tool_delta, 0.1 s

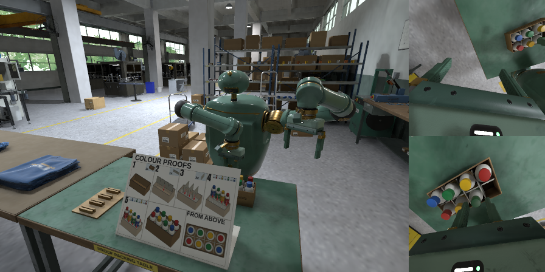R 115 460 880, 0 100 0, -83 0 55, 37. L 346 292 719, 0 100 0, -57 0 82, 110. Base. Camera 1432, 0 31 95, 100 1 0

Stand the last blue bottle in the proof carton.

R504513486500500501500 L500500500500500500501 B500500500
